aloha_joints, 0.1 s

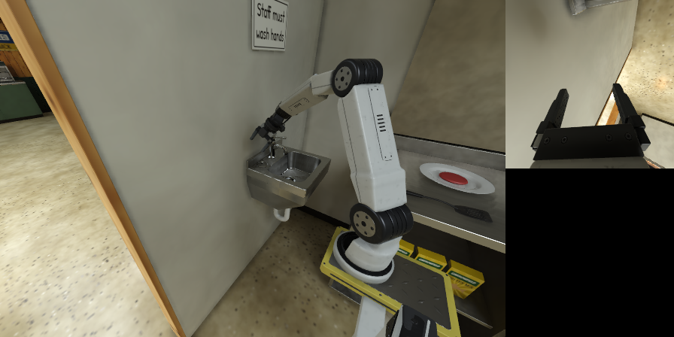R joints 35 27 92 39 48 34, 605 -235 325, 52 20 -83, -85 9 -52, 68. Camera 163 407 660, 51 -69 -51, -81 -59 0
[0.604, 0.463, 1.608, 0.679, 0.833, 0.594, 1.00]

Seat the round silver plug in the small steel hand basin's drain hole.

[0.619, 0.586, 1.487, 0.529, 0.801, 0.448, 1.00]
